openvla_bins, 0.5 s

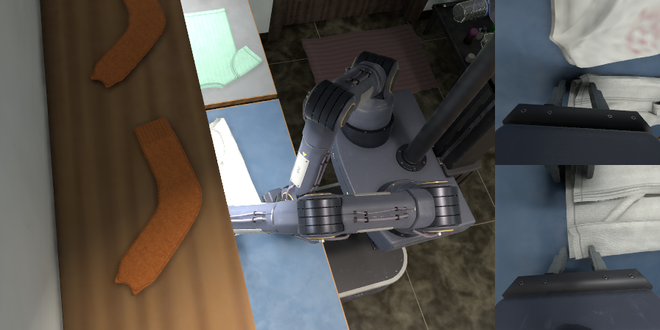R 54 167 1520, -37 40 84, -37 -89 26, 42. L -75 208 1492, -2 29 96, -37 -89 27, 44. Base. Camera 1450, 7 -44 -90

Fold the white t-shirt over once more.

129 128 128 128 128 128 81 129 128 128 129 128 129 88 128 128 128
